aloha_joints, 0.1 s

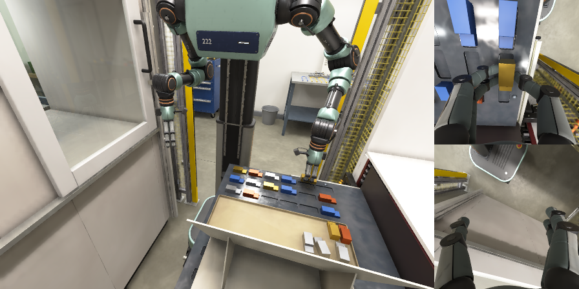R joints -40 -8 137 -6 -96 -37, 205 -222 193, 1 0 -100, 85 52 0, 126, tips 0 -75 146, 12 74 147, -12 74 147. L joints -54 38 108 28 -51 16, 105 391 59, 0 0 -100, -100 -3 0, 20, tips 0 18 145, 12 -19 146, -12 -19 147. Torso joints 923. Base. Camera 888 231 620, -82 -27 -51, -33 94 2
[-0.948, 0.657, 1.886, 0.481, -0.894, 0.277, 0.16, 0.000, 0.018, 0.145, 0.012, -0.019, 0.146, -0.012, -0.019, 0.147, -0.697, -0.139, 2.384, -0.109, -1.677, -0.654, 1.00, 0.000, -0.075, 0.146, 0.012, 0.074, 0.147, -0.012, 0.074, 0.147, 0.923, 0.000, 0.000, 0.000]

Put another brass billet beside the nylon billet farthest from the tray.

[-0.915, 0.615, 1.845, 0.474, -0.895, 0.230, 0.04, 0.000, 0.001, 0.138, 0.012, -0.006, 0.141, -0.012, -0.004, 0.141, -0.697, -0.138, 2.383, -0.108, -1.676, -0.653, 1.00, 0.000, -0.075, 0.146, 0.012, 0.074, 0.147, -0.012, 0.074, 0.147, 0.924, 0.000, 0.000, 0.000]
